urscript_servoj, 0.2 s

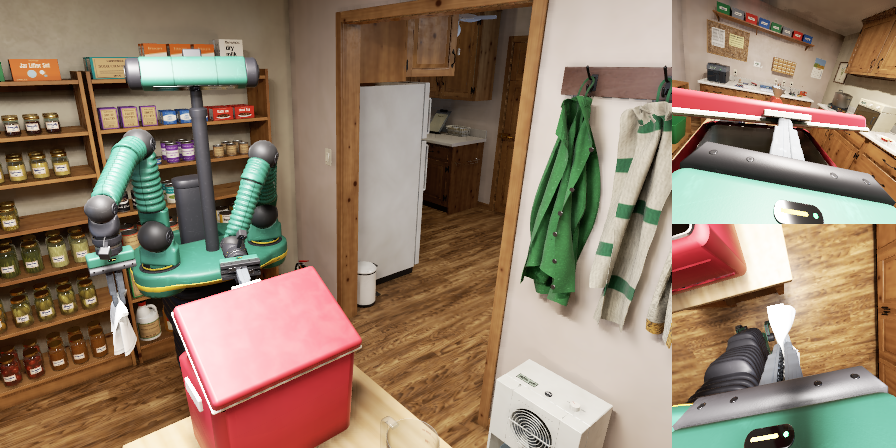R joints 44 -2 11 119 0 62 -33, 328 -370 335, 0 0 -100, 0 -100 0, 5. L joints -14 28 32 131 -149 71 155, 546 -87 380, 97 -25 -7, -25 -97 0, 0. Torso joints 799. Base. Camera 1546 -490 944, -77 53 -34, 57 82 -1
servoj([0.7594, -0.0294, 0.1871, 2.0830, 0.0051, 1.0854, -0.5740]) # right
rq_move(243) # right
servoj([-0.2414, 0.4858, 0.5670, 2.2948, -2.6064, 1.2469, 2.7069]) # left
rq_move(255) # left
set_torso([0.799])
set_base([0.000, 0.000, 0.0000])

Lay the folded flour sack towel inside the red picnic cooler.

servoj([0.7584, -0.0239, 0.1882, 2.0789, 0.0035, 1.0849, -0.5721]) # right
rq_move(244) # right
servoj([-0.2078, 0.4363, 0.5667, 2.2348, -2.6028, 1.1399, 2.6750]) # left
set_base([0.000, 0.000, 0.0001])
